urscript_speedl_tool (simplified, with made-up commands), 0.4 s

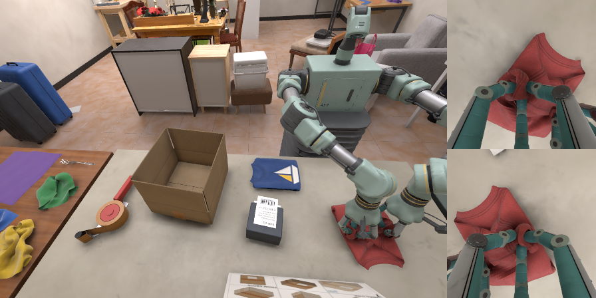R 398 712 282, 7 99 -15, -53 16 83, 15, tips 0 -18 144, 12 7 143, -13 7 143. L 512 711 285, -7 99 -15, -47 -17 -87, 13, tips 0 15 145, 12 -7 144, -13 -7 144. Base. Camera 1561, -5 71 70, 100 7 0

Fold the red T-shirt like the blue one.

right: speedl(in_tool([0.000, 0.000, 0.000, 0.00, 0.00, 0.00]), a=5)
right: rq_move(166)
right: set_thumb([0.000, -0.005, 0.002])
right: set_index([0.006, 0.004, 0.000])
right: set_middle([-0.006, 0.005, 0.000])
left: speedl(in_tool([0.000, 0.000, 0.000, 0.00, 0.00, 0.00]), a=5)
left: rq_move(166)
left: set_thumb([0.000, 0.012, 0.002])
left: set_index([0.005, -0.002, 0.000])
left: set_middle([-0.006, -0.004, 0.001])
set_base([0.000, 0.000, 0.000])
